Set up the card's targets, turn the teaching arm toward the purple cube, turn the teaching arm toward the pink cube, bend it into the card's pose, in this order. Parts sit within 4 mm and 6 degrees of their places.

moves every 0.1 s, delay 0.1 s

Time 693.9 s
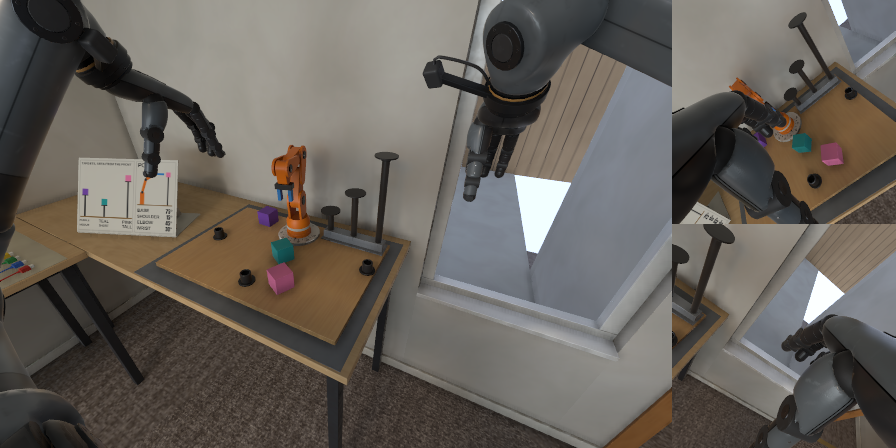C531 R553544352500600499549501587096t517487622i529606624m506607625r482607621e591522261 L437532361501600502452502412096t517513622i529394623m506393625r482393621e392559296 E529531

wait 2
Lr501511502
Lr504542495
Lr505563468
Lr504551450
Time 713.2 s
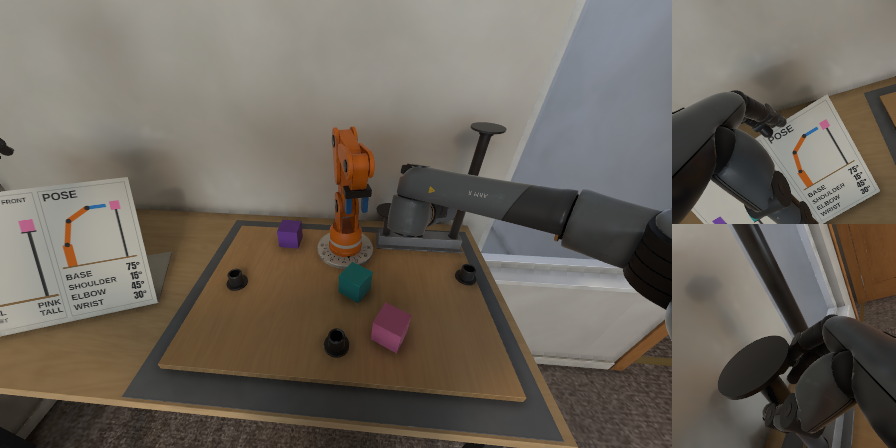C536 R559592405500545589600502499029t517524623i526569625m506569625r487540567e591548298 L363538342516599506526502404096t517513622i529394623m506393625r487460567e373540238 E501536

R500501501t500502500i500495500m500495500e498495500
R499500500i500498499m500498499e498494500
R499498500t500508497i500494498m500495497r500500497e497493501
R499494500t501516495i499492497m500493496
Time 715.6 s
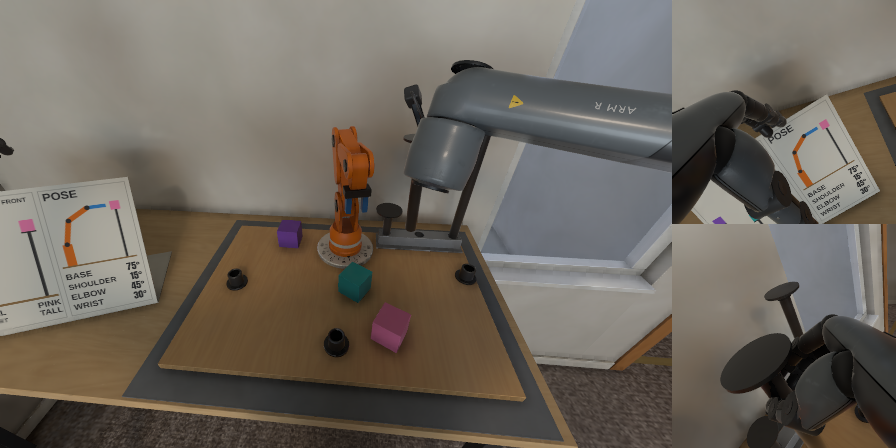C536 R536553373471556578594501534018t517528623i525563625m506562625r487542557e604525282 L363538342516599506526502403096t517513622i529394623m506393625r487460567e373539239 E501536

R469491476499488500500
R467496477499488500500
R464500479500487500500
R459503482501487500500e490495508
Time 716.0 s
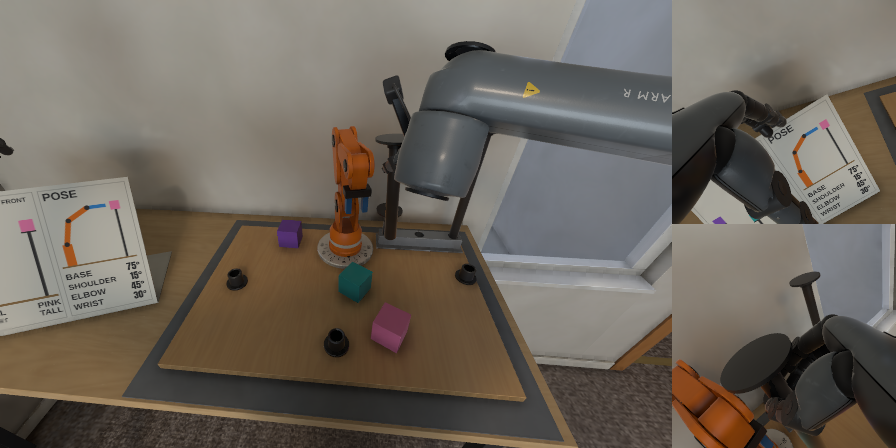C536 R521550362457557570586502551018t517528623i525563625m506562625r487542557e604523281 L363538342516599506526502403096t517513622i529394623m506393625r487460567e373539239 E501536

R456505484501487500500
R454509488501486501500
R454511491502485502500
R455512495502485502500
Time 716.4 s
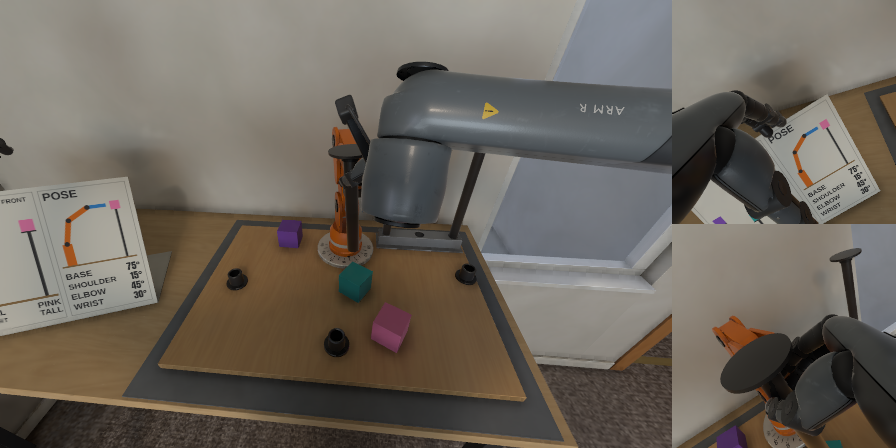C536 R501553354443555561574501567018t517528623i525563625m506562625r487542557e598522286 L363538342516599506526502404096t517513622i529394623m506393625r487460567e373539239 E501536

R454512497502484501500
R452513501502484502500
R451513506502484502500
R451515510502484502500e476511518
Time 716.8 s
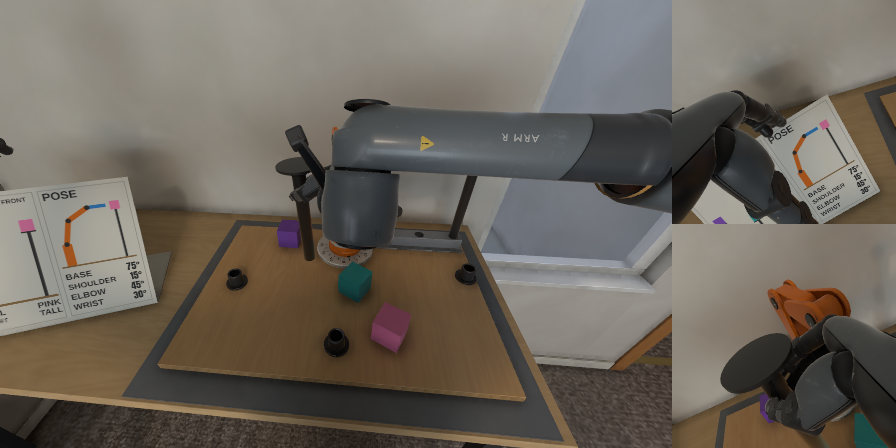C536 R479559353429552547556500583018t517528623i525563625m506562625r487542557e589526294 L363538342516599506526502404096t517513622i529394623m506393625r487460567e373539239 E501536

R452516513501484503500
R454517516501484503500
R456517518502485503500
R457514519502485503500
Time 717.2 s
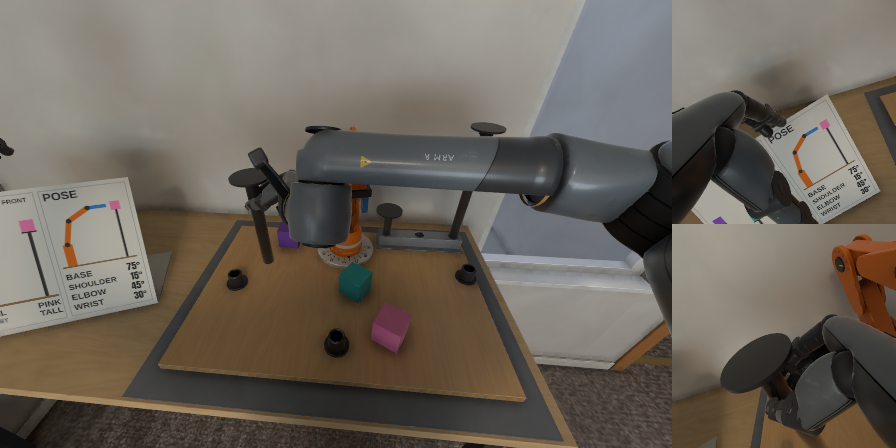C536 R458566357418549530534500594018t517528623i525563625m506562625r487542557e578532302 L363538342516599506526502404096t517513622i529394623m506393625r487460567e373540238 E501536

R458513519501486503500
R463515517501488503500
R471518513501491502500
R482521508501494501500
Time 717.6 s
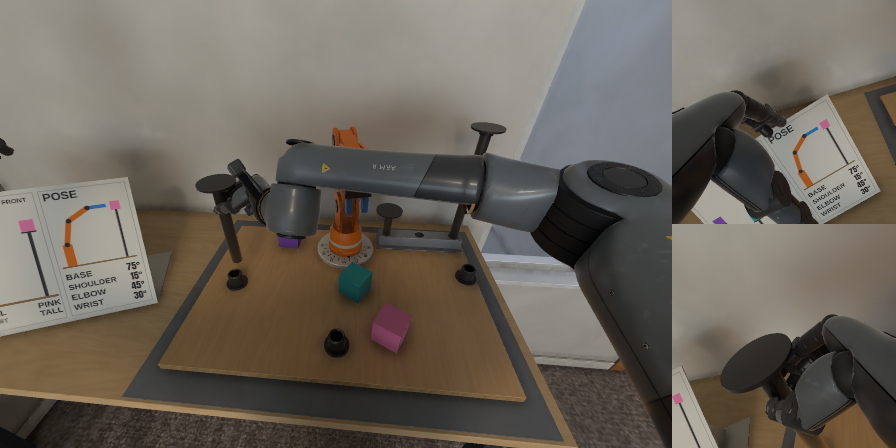C536 R440572363412545513515500599018t517528623i525563625m506562625r487542557e566539307 L363538342516599506526502404096t517513622i529394623m506393625r487460567e373540238 E501536

R491524505500496501500t503516496r500501500
R498521503
R501513501e498507501
R501506500e500503500
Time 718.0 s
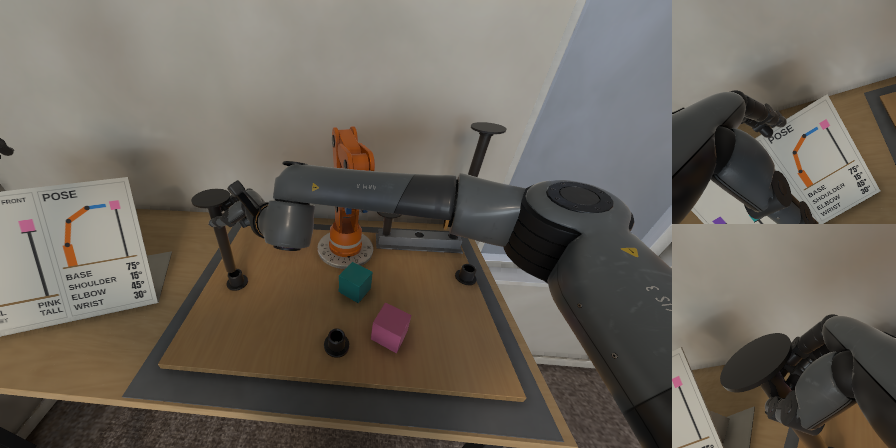C536 R436581364411545509510500600018t517528623i525563625m506562625r486543557e560545308 L363538342516599506526502404096t517513622i529394623m506393625r487460567e373540238 E501536

Re500501500
hold
hold
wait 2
R500500500501500500500
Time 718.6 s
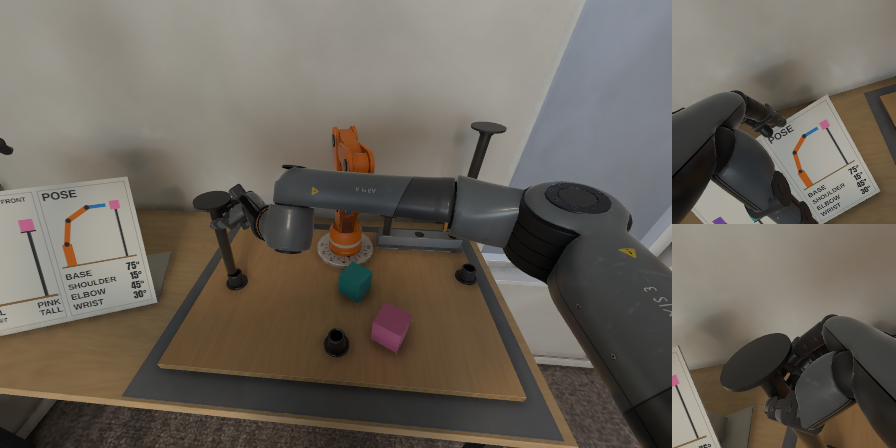C536 R436582364411545509510500599018t517528623i525563625m506562625r486543557e560546308 L363538342516599506526502403096t517513622i529394623m506393625r487460567e373539238 E501536

R500501500
R500502500501500499500
R500503500
R500504500501500500500t502515496m500494497
